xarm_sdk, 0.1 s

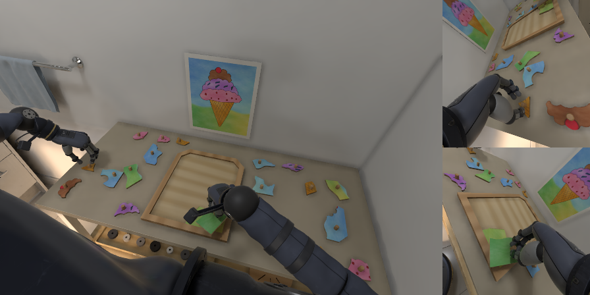R 393 -93 76, 0 0 -100, 84 54 0, 0, tips 15 40 124, 24 59 126, 6 51 124, -10 43 56, -22 42 50. L 488 436 47, 0 -1 -100, -49 87 -1, 25, tips 15 -27 124, 23 -67 125, 6 -67 125, -10 -40 66, -21 -39 60. Base. Camera 62 -170 656, 71 16 -68, 25 -97 4
right.set_servo_cartesian([393.3, -93.4, 76.4, -180.0, -0.1, 122.8])
right.set_gripper_position(0)
right.move_thumb(14.7, 39.9, 123.6)
right.move_index(23.9, 58.5, 125.8)
right.move_middle(5.7, 50.9, 124.2)
right.move_ring(-9.9, 42.5, 55.7)
right.move_little(-22.1, 41.7, 50.5)
left.set_servo_cartesian([487.6, 435.7, 47.2, -179.6, 0.0, -150.5])
left.set_gripper_position(220)
left.move_thumb(15.3, -26.8, 124.2)
left.move_index(23.4, -66.5, 125.0)
left.move_middle(6.4, -66.7, 125.4)
left.move_ring(-10.3, -40.0, 65.7)
left.move_little(-21.5, -38.8, 59.7)
base.move(0.0, 0.0, 0.0)

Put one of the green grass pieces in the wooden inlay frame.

right.set_servo_cartesian([394.1, -69.9, 76.3, -180.0, -0.1, 114.3])
right.move_thumb(18.8, 49.9, 120.7)
right.move_index(21.9, 46.5, 121.8)
right.move_middle(6.7, 52.0, 125.2)
right.move_ring(-9.9, 42.7, 55.5)
right.move_little(-21.8, 41.7, 50.4)
left.set_gripper_position(218)
left.move_thumb(15.4, -26.8, 124.2)
left.move_index(23.4, -66.6, 125.0)
left.move_middle(6.4, -66.7, 125.3)
left.move_ring(-10.3, -40.1, 65.8)
left.move_little(-21.3, -38.8, 59.8)
